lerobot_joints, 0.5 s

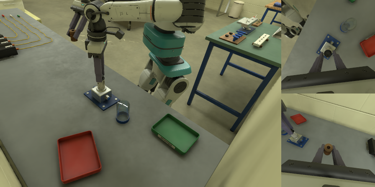R joints 98 32 -91 106 -111 54 -138, 563 17 1049, 54 47 -69, 66 -76 0, 32. L joints -58 132 56 94 110 -80 -164, 486 294 977, 0 0 -100, 38 92 0, 40. Torso joints 354. Base. Camera 589 918 1417, -33 -69 -64, -93 36 10
{"right_j1.pos": 98.2, "right_j2.pos": 31.8, "right_j3.pos": -90.7, "right_j4.pos": 105.8, "right_j5.pos": -111.2, "right_j6.pos": 54.3, "right_j7.pos": -137.7, "right_grip.pos": 25, "left_j1.pos": -58.5, "left_j2.pos": 131.8, "left_j3.pos": 55.9, "left_j4.pos": 94.4, "left_j5.pos": 110.0, "left_j6.pos": -79.8, "left_j7.pos": -164.4, "left_grip.pos": 31, "t1.pos": 354.4, "forward.pos": 0.0, "left.pos": 0.0, "turn_left.pos": 0.0}

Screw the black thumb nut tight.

{"right_j1.pos": 98.2, "right_j2.pos": 31.8, "right_j3.pos": -90.7, "right_j4.pos": 105.8, "right_j5.pos": -111.2, "right_j6.pos": 54.3, "right_j7.pos": -137.7, "right_grip.pos": 22, "left_j1.pos": -53.8, "left_j2.pos": 133.8, "left_j3.pos": 48.9, "left_j4.pos": 94.6, "left_j5.pos": 114.1, "left_j6.pos": -76.1, "left_j7.pos": -106.3, "left_grip.pos": 31, "t1.pos": 354.4, "forward.pos": -0.2, "left.pos": 0.0, "turn_left.pos": 0.0}
